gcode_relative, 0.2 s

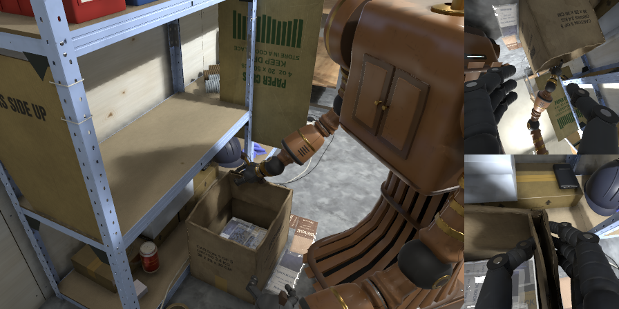R 277 -574 269, 40 -65 -65, -77 -62 15, 7, tips 0 -12 145, 23 14 147, 0 13 147, -23 11 146. L 396 21 364, -30 -84 -45, 76 -50 42, 75, tips 0 47 145, 23 -45 147, 0 -45 147, -23 -45 147. Camera 680 536 1204, -26 -78 -57, -95 32 0

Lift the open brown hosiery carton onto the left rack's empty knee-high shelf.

T1 G91 G1 X4.5 Y4.4 Z7.0 A-1.1 B1.4 C-0.1 S0.0
T2 G91 G1 X0.0 Y0.0 Z0.0 A0.0 B0.0 C0.0 S75.0
